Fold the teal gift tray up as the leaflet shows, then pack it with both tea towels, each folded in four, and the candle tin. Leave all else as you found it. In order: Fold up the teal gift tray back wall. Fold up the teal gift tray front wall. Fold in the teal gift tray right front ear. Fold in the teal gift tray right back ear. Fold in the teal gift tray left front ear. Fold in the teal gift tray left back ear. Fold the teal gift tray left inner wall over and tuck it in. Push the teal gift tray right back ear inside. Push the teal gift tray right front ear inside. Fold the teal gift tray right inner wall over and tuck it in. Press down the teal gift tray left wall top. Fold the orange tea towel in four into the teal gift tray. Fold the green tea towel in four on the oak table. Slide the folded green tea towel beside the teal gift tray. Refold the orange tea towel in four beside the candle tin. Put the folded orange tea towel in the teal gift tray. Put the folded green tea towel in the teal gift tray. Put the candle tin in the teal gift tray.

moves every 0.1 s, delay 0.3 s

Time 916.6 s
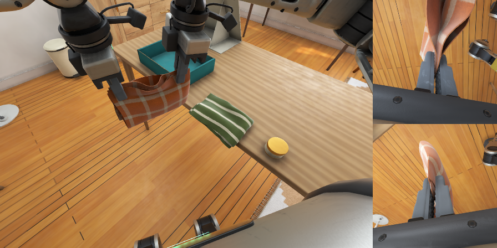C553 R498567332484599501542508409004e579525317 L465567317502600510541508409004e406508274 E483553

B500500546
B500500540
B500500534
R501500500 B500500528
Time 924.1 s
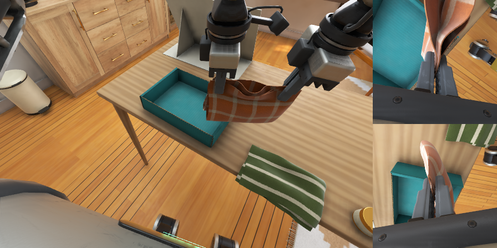C553 R558567317488599511483509402004e615525261 L522567323507600507482508402004e446508319 E517553

R482499518501508500500 L484500526501507500500
R483499517501508500500 L485500526501508500500
R483500518501507500500 L485500526501508500500
R482500519501507499500 L485500527501507500500
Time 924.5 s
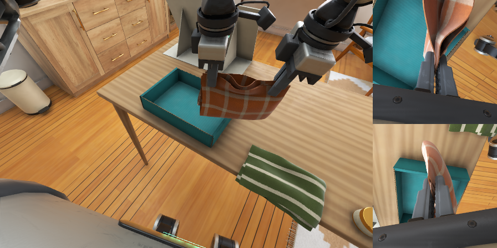C553 R552567322488599511476508403004e610525266 L518567330508600506476508403004e442510319 E517553

R482500518500508499500 L485500527501507500500
R482500517500508500500 L486499527500507500500
R483500517501507500500 L486499527500507500500e495501499
R483499517501507500500 L485500526501507500500e496499499
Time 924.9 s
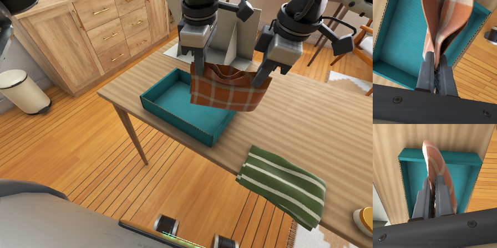C553 R545567330490599514465509407004e602524273 L511567342508599506465509407004e437513319 E517553

R482499517501507500500 L485500526501507500500
R481499518501507500500 L485499526501507500500
R482500518501508500500 L486499526501507500500
R483500518501508500500 L486499526501507500500
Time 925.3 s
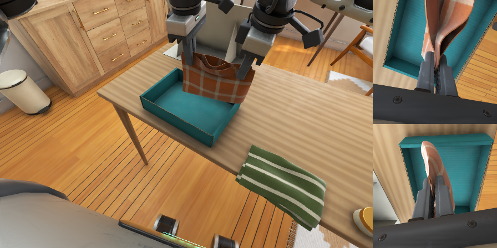C553 R537566337492599515455510411004e593523280 L505567353509599506455509411004e435514319 E517553

R484501517501507500500 L487501525501507500500
R491506512501504499500 L493506517502505499500
R499511507502501498500 L500512509503502498500
R504514505503500498500 L503514505503500498500
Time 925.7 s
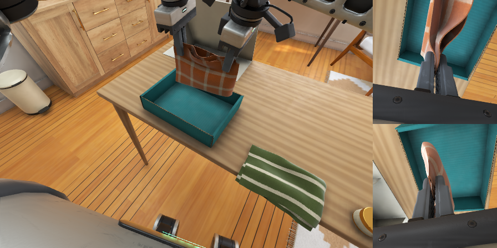C553 R529566345494599516446510417004e582522284 L499566365510599505446510416004e435516319 E517553

R504514505504500498500 L504514505503500498500
R504514504503501498500 L504514505503500498500
R504514504503501498500 L503515505503500498500
R504514505503500498500 L503514505503500498500
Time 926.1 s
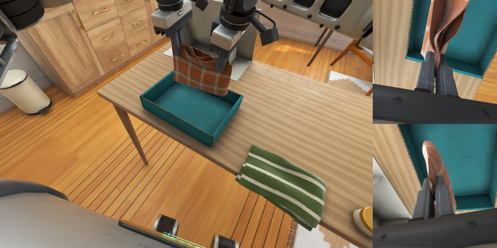C553 R527570349497598519443514419004e578523286 L497571370513599508443514419004e435519320 E517553

R503514504503500498500 L503514504503500498500
R502515501503500498500 L501515501504500498500e494503499
R500516499504500497500 L499516499505500497500
R499516498505500497500 L498515498505500497500
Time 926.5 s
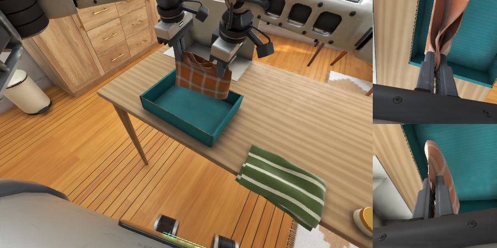C553 R529576351499597524444519420004e579526286 L499577372515598512443519420004e435522320 E517553

R498516498505500497500 L499516498504500497500
R499516497504500497500 L499516498504500497500
R498516497504500497500 L499515497504500497500
R497514496504500497500 L497514496504500497500
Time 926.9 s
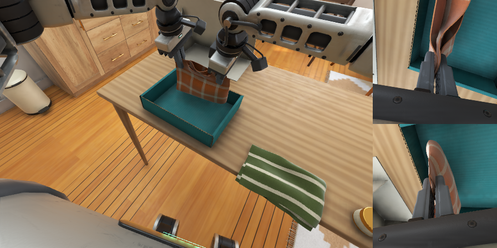C553 R529583351503596529445526421004e580529286 L499583372519596518444526421004e431524319 E517553

R495512494503500497500 L496512496504500497500
R495511494503500498500 L496512495503500498500
R496512494503500498500 L496512494503500498500
R497512495503501498500 L496512494503500498500
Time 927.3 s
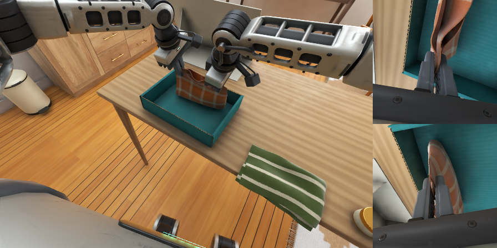C553 R528590350507593535446533423004e580531285 L498590371523594524446533423004e426527318 E517553

R496512495503500498500 L495512494503500498500
R496511494503500498500 L496511494503500498500
R496512494503500498500 L496511494503500498500
R495512493503500498500 L495512493502500498500
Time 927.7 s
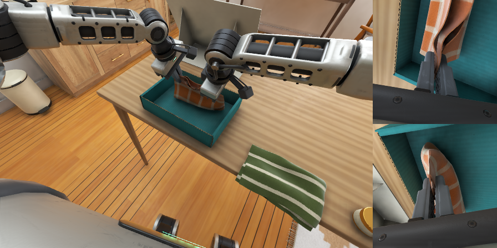C553 R526595347510592539447538424004e579533286 L497595369526592528447538424004e422530316 E517553

R494512492502500498500 L494513492502500499500
R495512491502500498500 L494512492502500499500
R495512491502500499500 L494512492502500499500e491502495
R494512492502500499500 L494512492502500498500e491501495
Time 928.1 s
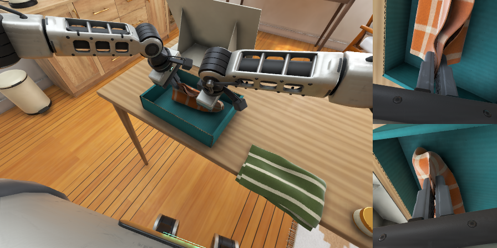C553 R524600345513589543448543426004e578536286 L495600366529590532448543426004e418533314 E517553

R494512493 L494512492e492505495
R494510492501500499500 L494510492501500499500e492505495
R495508492 L495508492
R495508493 L495507493
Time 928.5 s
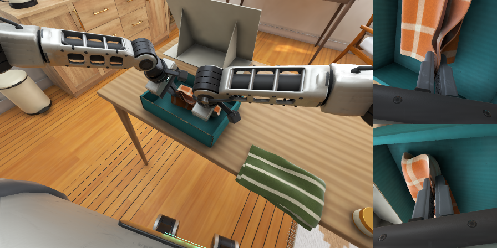C553 R522606341514588545449546427004e577539286 L492606362531589535449546427004e414534312 E517553

R496507494 L495507494
R497504496 L497505496
hold
hold
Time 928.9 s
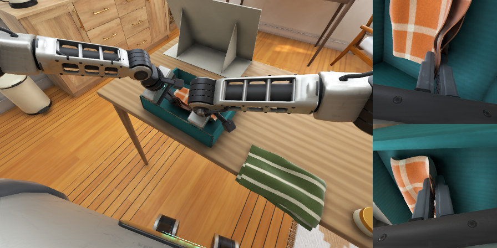C553 R520610338515587546449547428004e575541286 L490610359532588535449547428004e411536311 E517553

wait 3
R501500500 L500500500
R502495501 L501495502499500501500
R502489503499500500500 L502489504
R503485504498501501500 L503485505499500501500
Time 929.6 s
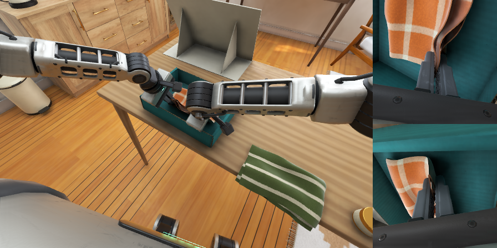C553 R519611337515587546449547428004e575541286 L489611358532588535450547428004e410536310 E517553

R503485505 L503485505499500501500
R503486504499500501500 L502485505499500501500
R504485504 L502485505499500501500
R504486505499500501500 L503486506499500501500
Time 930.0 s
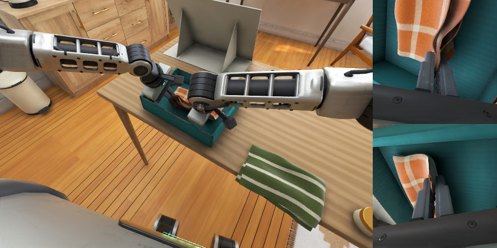C553 R520606338514588544448545427004e576539286 L490606359530589534449545427004e411535311 E517553

R505487506 L504487506499500501500
R505487506498500501500 L504487507499500501500
R505487506 L504487507499500501500
R505488506498500500500 L504488507498500501500
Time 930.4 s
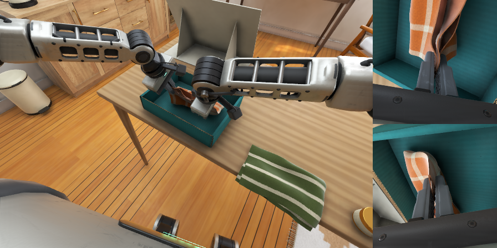C553 R521600340513589543448543426004e578536286 L491600362529590532448543426004e413532312 E517553

R506488506498500501500 L505488507498500501500
R506487507 L505487507499500502500
R506487507499501501500 L504487507499500502500
R505488507 L504487507
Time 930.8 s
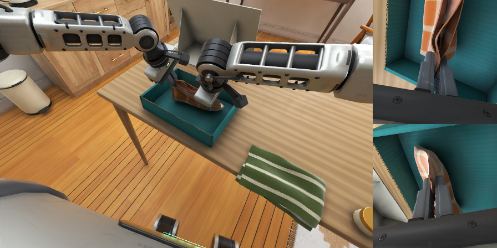C553 R523594343512591541448540425004e579533286 L493595364528591530447540425004e415530313 E517553

R505488507498500501500 L504488507499500501500e509492504
R506488508 L505488509499500501500e510491504
R507488509499500501500 L507488510499500501500
R508489510 L507489511499499501500
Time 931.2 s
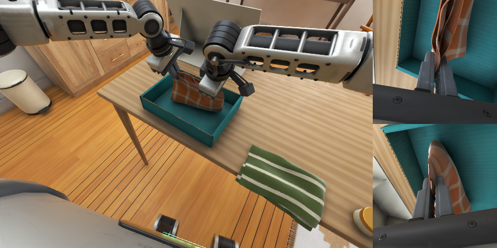C553 R526589346510591539447538424004e580531285 L495589367527592528447538425004e419528315 E517553

R508489511498500500500 L508488512499499501500
R508490511498500500500 L507489511499500501500
R508491510499500501500 L507491511499500501500
R508496510 L508497511
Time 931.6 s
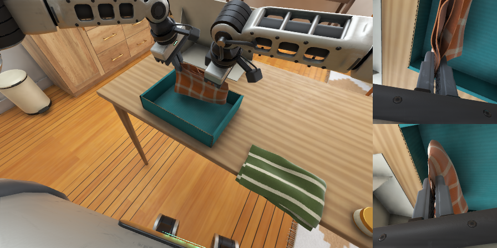C553 R529584350509592538446536424004e581528285 L498584372525593526447536423004e424525317 E517553

R509502511 L508503511
R508506511 L507506511
R507507510 L506506510
R503509505501501499500 L503509505501500500500
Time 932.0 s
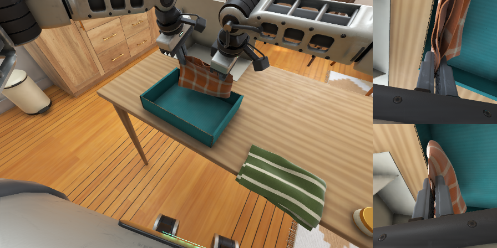C553 R532581355508593536446534423004e580527285 L502581376524594525446534423004e430524319 E517553

R500512500 L500512500502500499500
R498513497502500498500 L498513497502500499500
R498513497 L497513497502500499500
R496512495502500499500 L496512495502500499500
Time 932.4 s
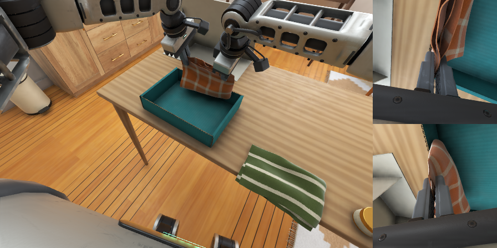C553 R534584358508593537446535424004e579529286 L504585379524594525446535423004e435526320 E517553

R495510492502500498500 L494511492502500499500
R494510490502500498500 L493510491502500499500
R494510490502500499500 L494510491502500498500e487502496
R494511491502500499500 L494511491502500498500e489500497
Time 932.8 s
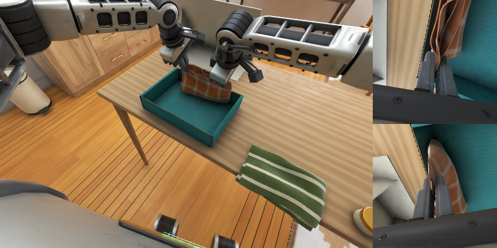C553 R533590356510591539447538424004e580531285 L502590378526592528447538424004e431529319 E517553

R493510491 L493510491502500499500e489500496
R493510490501500498500 L493510490e488503495
R493510490 L492510490501500499500
R493510490501501499500 L492510490502500499500
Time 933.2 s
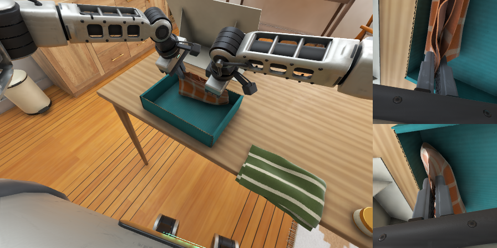C553 R530594352512590542448542425004e580533285 L500595373528591531448542426004e426529318 E517553

R493509489502501499500 L492509490
R493509489 L493509490501500499500
R493509490501500499500 L493510490501500499500
R494509490501500499500 L492509490
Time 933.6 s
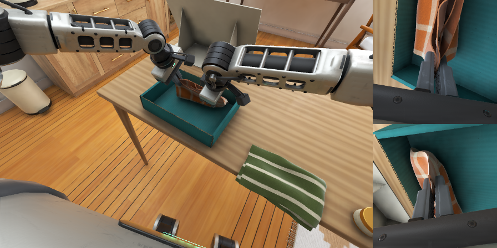C553 R527599348514589543448544427004e579535285 L497599369530590533448544427004e421531316 E517553

R494508490 L493508490501500500500
R493508490 L493508491
R493508490501500499500 L493509491501500499500
R493508490 L493508491
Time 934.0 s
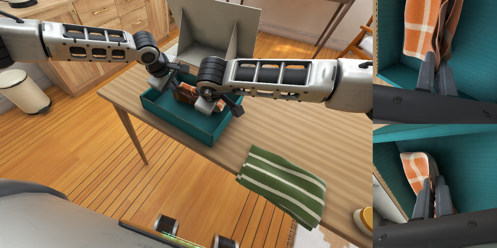C553 R524602343514588545449546427004e578537286 L493603365531589534449546427004e416533314 E517553

R494508491 L494507491
R494508491 L494507491
R494508491 L493508491
R493508490e495501501 L493508491
